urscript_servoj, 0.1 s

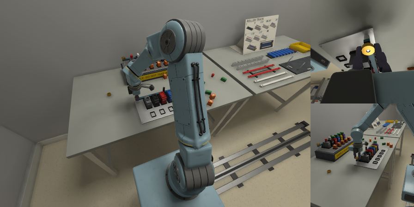R joints 10 32 28 110 -34 50 -68, 523 84 65, 0 0 -100, 99 -10 0, 26. Torso joints 453. Base. Head -20 50. Camera 12 158 616, 60 -23 -77, -35 -94 0
servoj([0.1769, 0.5576, 0.4803, 1.9236, -0.5930, 0.8727, -1.1857])
rq_move(164)
set_torso([0.453])
set_base([0.000, 0.000, 0.0000])
set_head([-0.3576, 0.8716])

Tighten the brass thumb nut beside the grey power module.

servoj([0.0697, 0.5446, 0.3510, 1.9062, -0.4975, 0.8671, -0.7627])
rq_move(255)
